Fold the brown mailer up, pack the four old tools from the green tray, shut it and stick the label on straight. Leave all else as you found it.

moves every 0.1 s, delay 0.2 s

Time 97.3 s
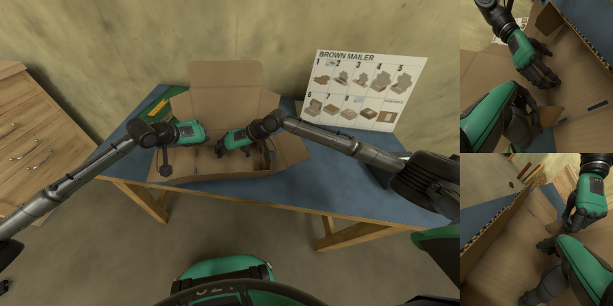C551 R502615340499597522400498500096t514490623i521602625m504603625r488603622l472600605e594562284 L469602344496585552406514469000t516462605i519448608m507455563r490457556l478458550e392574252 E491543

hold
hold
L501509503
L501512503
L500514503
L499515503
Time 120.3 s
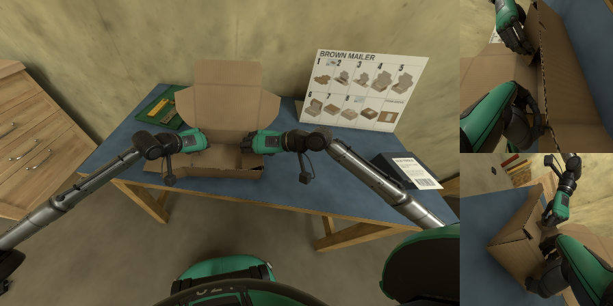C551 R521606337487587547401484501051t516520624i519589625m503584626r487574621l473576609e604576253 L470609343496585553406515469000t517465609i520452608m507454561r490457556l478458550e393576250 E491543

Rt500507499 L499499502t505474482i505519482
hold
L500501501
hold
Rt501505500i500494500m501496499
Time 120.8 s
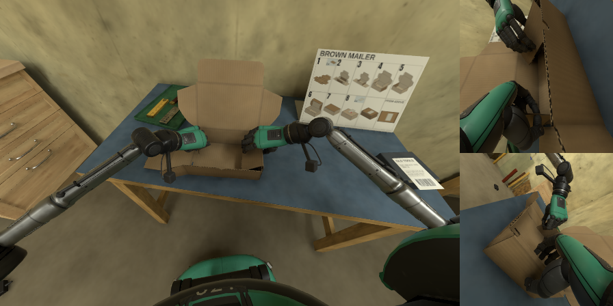C551 R521605336483592535402481501048t516520624i520585625m503581626r487574621l473576609e603576256 L469608344496585552406514470000t517465609i520452608m507454561r490457556l478458550e393575251 E491543

Rt501504500
R501500497503503495500t501508499i500493500
R501498494508508489500
R502500493512510487500
R503505494515508489500
R504507497512504493500
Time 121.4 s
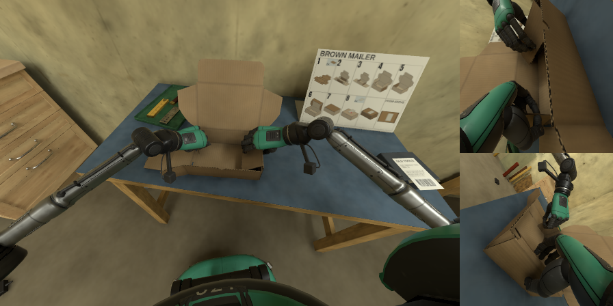C551 R521604335490591540401487504046t516521624i520585625m504581626r487574621l473576609e604575255 L470608344496585552406514470000t517465609i520452608m507454561r490457556l478458550e393575251 E491543

R504507499
R504507500501500498500
hold
hold
R502502501496499501500
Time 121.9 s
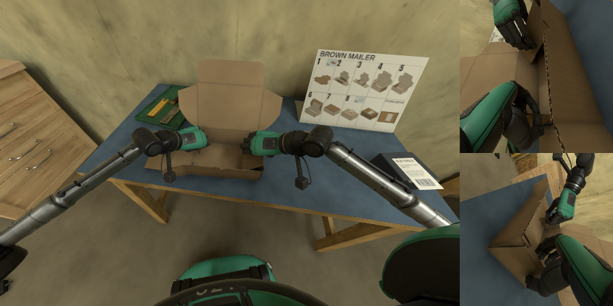C551 R522604334501584555401495509045t516524624i519586625m504581626r487574621l473576609e606574252 L470608344496585553406515470000t517465609i520452608m507454561r490457556l478458550e393575251 E491543

R501498501493498504500
R500494502491497506500 L500500502
R499492501492496506500m500497500 L500498502
R499493501495497504500m500498500 L499497503
Rt501503500i500495500m500498500l500499500 L500496502
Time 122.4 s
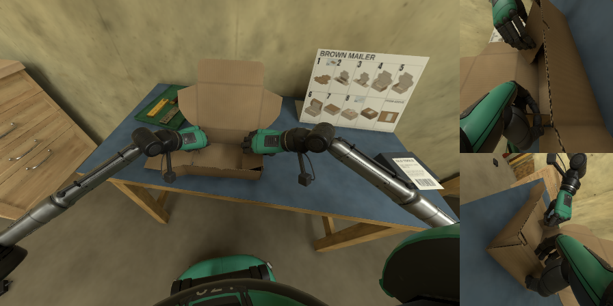C551 R521603334495587549401490508042t517524624i520584625m504578625r487574621l473576609e606573253 L470608344496585552406514470000t517465609i520452608m507454561r490457556l478458550e393575251 E491543

Rt501503500i500495500m500498500l500498500 L500497501
Rm500498500
Rm500498500l500498500
hold
Rt500501500
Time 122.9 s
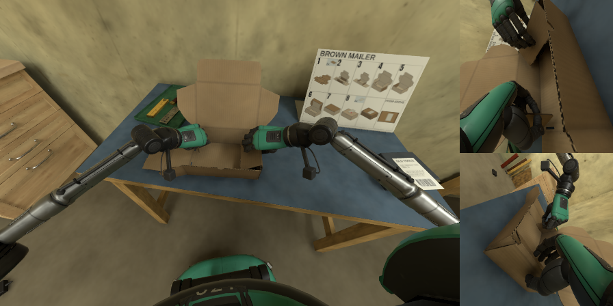C551 R521601334491589545401487506037t517525624i520579626m504575625r487574621l473575609e606573254 L469607345496585552406514469000t517465609i520452608m507454562r490457556l478458550e393575251 E491543

Rt499500500
Ri501497500
Rt499499500
R500501500500500499500i500498500
R499505501502501496500i500499500
R499508501505503493500t499499500m500497500r500498500
R500510501508503492500t499506499i501496500m500498500r500497500
R502511500510503494500t500507499 Lt506474483i505519480
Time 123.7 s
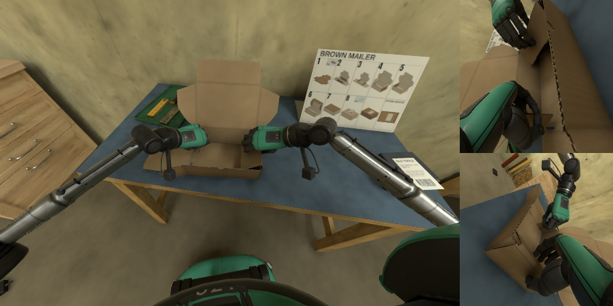C551 R521602335493589546401489506037t516524624i520579626m504574625r487574621l473574609e606573254 L469607345496585552406514469000t517465609i520452609m507454562r490457556l478458550e393575251 E491543

R503510500507502496500
R503509501t501505499i500495499
Rm500497499
hold
hold
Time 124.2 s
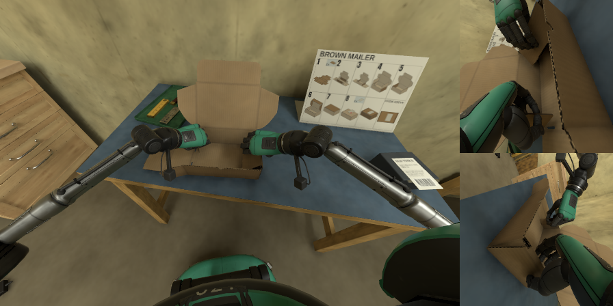C551 R521603335501583556400495508036t515525624i520579625m504574625r487571621l473574609e606574252 L469607345496585552406514469000t517465609i520452609m507454562r490457556l478458550e394575252 E491543

R504509504503501497500t501503499i501496500m500498500 L500499501t505480488i504516485
R505510505506502496500t501504499i501497500m501499500 Lt501493497i501506496
R505510505505502496500t501506499i501496500 L500498501t500501500i500499500m500500501
R504509503 L500495501
R503509503m500497500 L501481501t500501500
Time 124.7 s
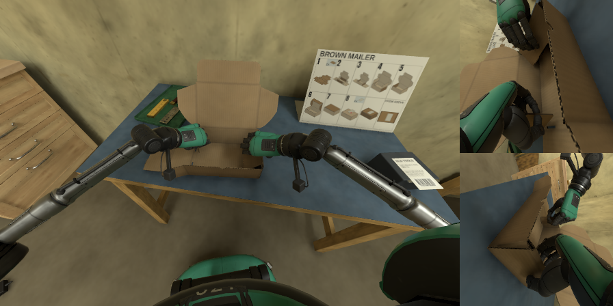C551 R521604336502579561400496509038t514525624i520580625m504575625r487571621l473574609e606574251 L469606345496585552406515469000t517465609i520452609m507454562r490457556l478458550e394575252 E491543

Rt501505499 L500466501t500499500m500500499
L492461500498500499500t500502499i499497501m500501500
L481467497494500497500t500507499i498487500m500502504r500501502l500501501
L461481491487501494500t500511499i498483499m500502507r500502506l501502505
L444492486482502492500t499513498i498482498m500500505r500502504l501502504
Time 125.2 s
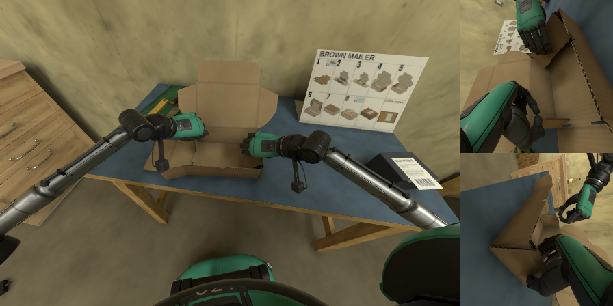C551 R521604336503578562400496509038t514525624i520581625m503575625r487571621l473574609e606575251 L467594345497586551406515469001t517467609i519449609m507455563r490457556l478458551e392571254 E491543

L433498483480502490500t500509499m500500506r500502507l501501506
L432500482479502489500t500503499m500500505
L432501482478502489500t500498499r500501504l500501504
L437501484480502490500r500500502l500500502
L458501490486501494500t500498500m500500501l500500501
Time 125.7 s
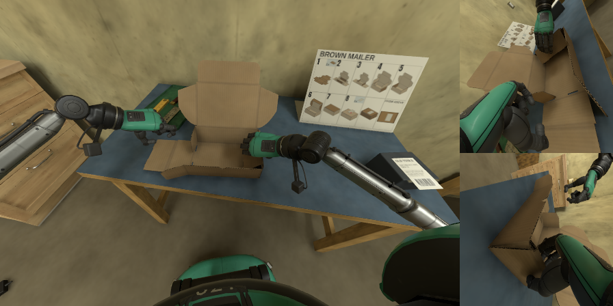C551 R521604336503578562400496509038t514525624i520581625m503575625r487571621l473574609e606575251 L440590335512596524408520467023t517481607i517428607m507456573r490460564l479460558e380562244 E491543

L483501496
hold
hold
hold
hold
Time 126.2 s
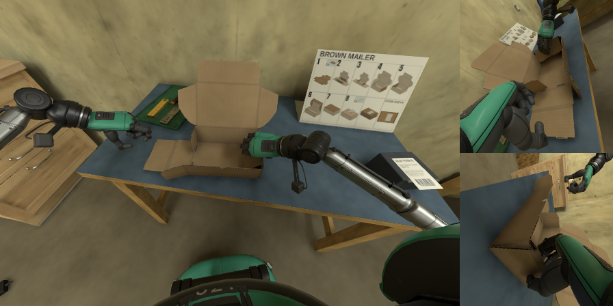C551 R521604336503578562400496509038t514525624i520581625m503575625r487571621l473574609e606575251 L426589331520598508409521465021t517478607i517428607m507456574r490460566l478461559e378559241 E491543

L500501502
L500502503
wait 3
R500501501500500500500
hold
hold
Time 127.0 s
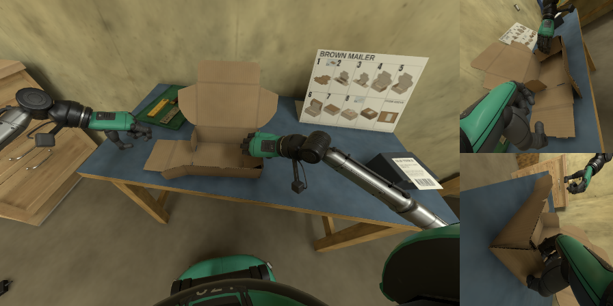C551 R521604336503578562400496509038t514525624i520581625m503575625r487571621l473574609e606575251 L426590331519598508409521465020t517478607i517428607m507456574r490460566l478461559e378560242 E491543

R501502501t501507499i500495500
Rt501509499i500494500 L500500500
R500500500500500500500
Rt502511498i500493500m500497499
Rt502512497i500492499m500496499
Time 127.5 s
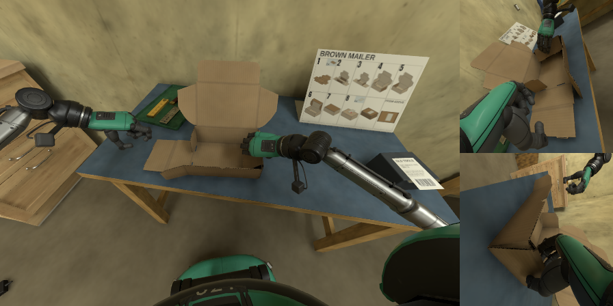C551 R521604336502578562401495509037t515525624i520580625m504574625r487571621l473574609e606574250 L426590331519598508409521465020t517478607i517428607m507456574r490460566l478461559e378559241 E491543

Rt502514497i500491499
R500500500
Rt501516496i500490499m501496499
hold
Rt501518495i500489499m501495499l500499500
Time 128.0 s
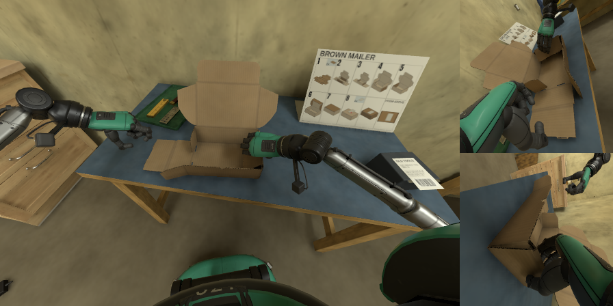C551 R521604335502578562401495509036t515525624i520579625m503573625r487571621l473574609e606574250 L426590331519598508409521465020t517478607i517428607m507456574r490460566l478461559e378559241 E491543

hold
R501503501500500499500t500508498i500495499m500497499
R502507502500501497500t500498500i501500500m500501500
R503510503500501496500t501514496i501492499m500497499
R503510503t503528491i500483498m500492499
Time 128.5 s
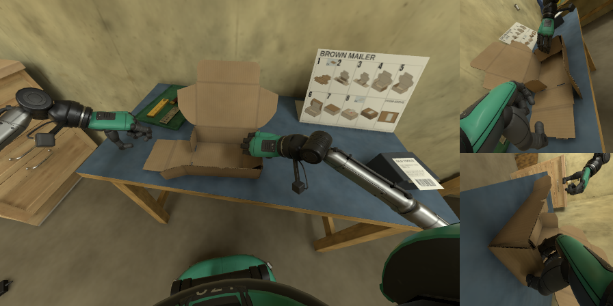C551 R521604335502578562401495509034t515526624i520579625m504573625r487571621l473573609e606574250 L426590331519598508409521465020t517478607i517428607m507456574r490460566l478461559e378559241 E491543

Rt504538484i500477496m501488497
R503509503t505536485
hold
L500501502
hold
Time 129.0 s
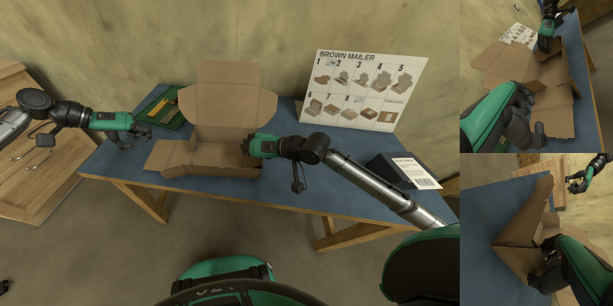C551 R521605336503578563400497509033t515529623i520579625m504574625r487571621l473573609e606575251 L426590331519598508409521465020t517478607i517428607m507456574r490460566l478461559e378560242 E491543

hold
R502508503t504533486i501479496m500489497
R501504501t502517495i500490499m500494499
R500501500498500499500t500499500i500500501m501500500
R500502500496495505500i500501500m500501500r500501500l500501500
R501503500494490512500i500499500
R502503500493488517500t500501500i501500500m500501500r500502500l500502500
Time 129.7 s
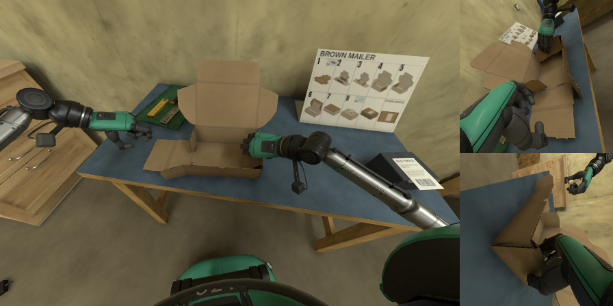C551 R521604335502578562400496508036t514526624i519580625m504575625r487571621l473573609e606574250 L426590331519598508409521465020t517478607i517428607m507456574r490460566l478461559e378560241 E491543

R503502500493488517500t501500500i501501500m500502500r500503500l500503500
R501502501494492512500t501499500i500503500m500503500r500504500l500504500
R499503501t501499500i501500500m500497500r500501500l499501500
R498504500499501498500t501506499i501495500m500497500
R499504499501504493500t502518496i501489499m501495499
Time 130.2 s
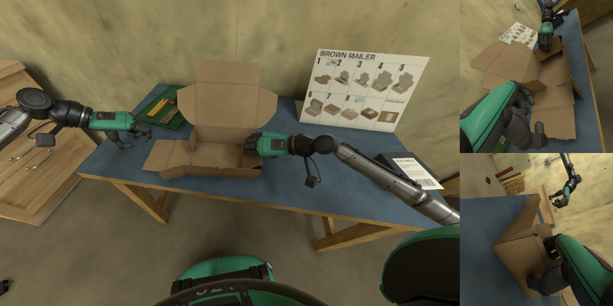C551 R521606335474582552404474494042t514524624i520584625m504578625r487575621l473577609e610569250 L426590331519598508409521465020t517478607i517428607m507456574r490460566l478461559e378559241 E491543

R500504499503505491500t504531490i500484498m501493498
R501504499504506490500t505537485i500480497m501490497
R501505499504506490500i500480497m500489497
R501506500504506490500t505534485i500478496m500487497r500498500l500498500
R503507500505507490500
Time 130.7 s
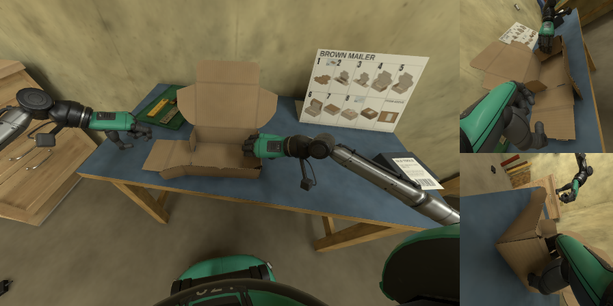C551 R521607335487582556401485500033t514530623i520580625m504576625r487575621l472576609e610568251 L426590331519598508409521465020t517478607i517428607m507456574r490460566l478461559e378560241 E491543

R504508500505507490500
R505509501505508489500t506533485i500479497
R504510501505507490500
R505510501504507490500
R505510501502506492500
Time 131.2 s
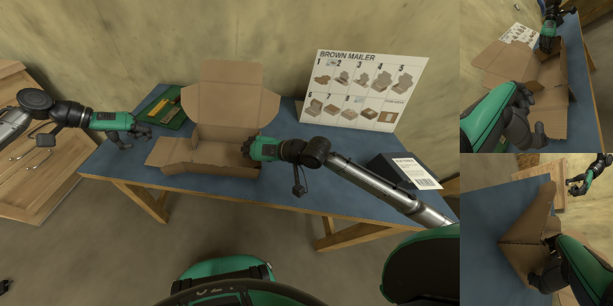C551 R522607335503576565400496508032t514530624i519580625m503575625r487573621l472574609e609571250 L426590331519598508409521465020t517478607i517428607m507456574r490460566l478461559e378560242 E491543

R505510501501504493500
R504510501
hold
hold
hold
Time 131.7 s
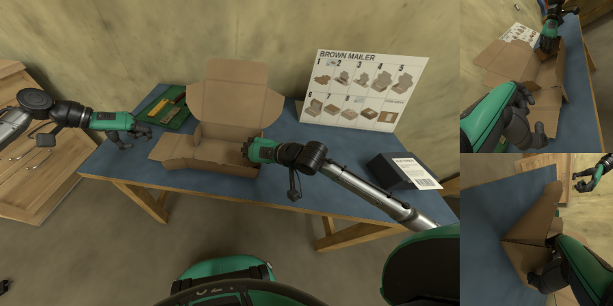C551 R522607335510572568401501513032t515530624i519580625m503575625r487573621l472574609e607575248 L426590331519598508409521465020t517478607i517428607m507456574r490460566l478461559e378560242 E491543

Lt500501501i500497501m500500501
Lt500510510i499487505m499496513r500501505l501501502
Lt501528514i501464507m498475534r498491529l501502514
Lt500544506i503453500m497436537r496456547l497480540
Lt498547490i505459493m499423519r493419534l492438538
Lt497531486i504477492m500444500r499421508l489416508
Lt498515490m500475494r502458493l491437485
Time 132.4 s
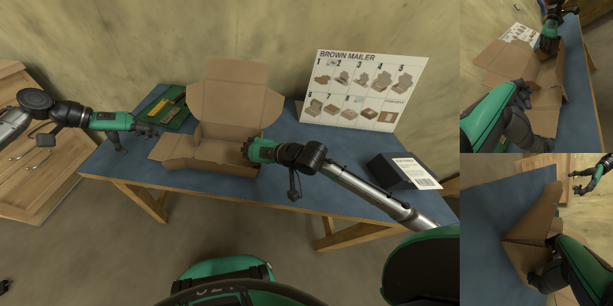C551 R522607335510572568401501513032t515530624i519580625m503575625r487573621l472574609e607575248 L426590331519598508409521465096t517514620i518385613m504414616r486436609l478454591e378560242 E491543

Lm500490496r503483492l498472480
Lt501502498r501493496
L510497502500492500500t500494505i500505505m500503504r501501502l503501501
L528490503500476500500t500495505
L543485503501465500500t500490508i500510508m500510508r500510508l502505505
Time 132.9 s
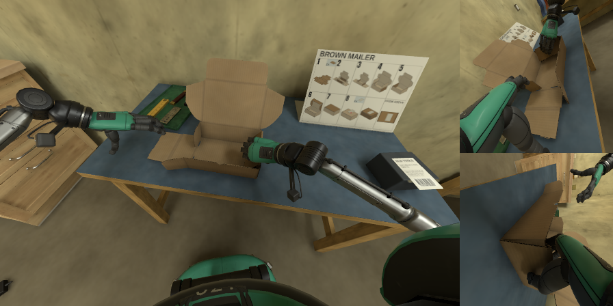C551 R522607335510572568401501513032t515530624i519580625m503575625r487573621l472574609e607575248 L426590331519598508409521464096t515536607i521370607m504371609r487370605l470378587e378560242 E491543

L548485502502462499500t500496503m500506504r500504504l501505505
L548489502502463498500t500494504i500507505m500506504r500504504l501505504e506512503
L549495504501463498500t500497502i500502501m500501500r500504503l500502502e519528517
L551502506501462499500t500494503i500506503m500504502
L554508507501460499500t500501499i500502501m500502501
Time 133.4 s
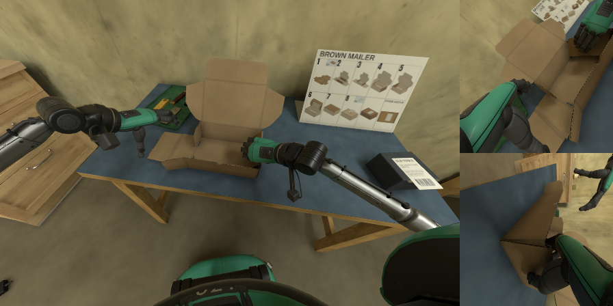C551 R522607335510572568401501513032t515530624i519580625m503575625r487573621l472574609e607575249 L446585332512598518444521420096t515526616i521382617m504381618r488379613l472386595e376559238 E491543

L553511507501461499500t500498501i500499500m500499500
L536508505501473500500t500489504i500505502m500503501
L516503503t501500500i500500501m500500501
Lt500497501i500503501m500501500
R504510502498502496500 Lt500505498i500497499m500499500
